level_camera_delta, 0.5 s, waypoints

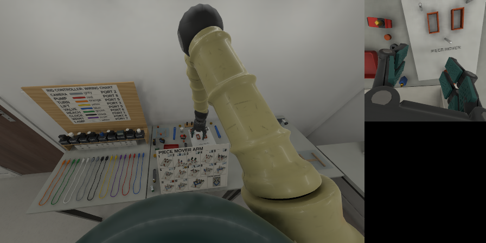R 121 729 581, 0 100 0, 97 0 -25, 70. Base. Head -5 45. Camera 854, 0 71 71, 100 0 0

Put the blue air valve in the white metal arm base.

R431526444500563499491 B500500500
